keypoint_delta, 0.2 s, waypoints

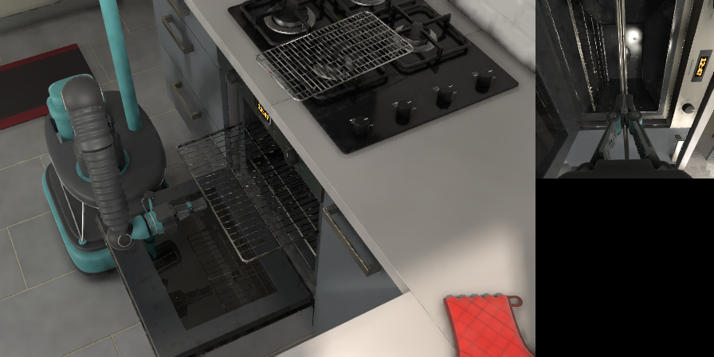R -200 1482 1187, 89 0 46, 0 -100 0, 0. Camera 2032, -1 76 65, 100 1 0

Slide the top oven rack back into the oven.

R507500503
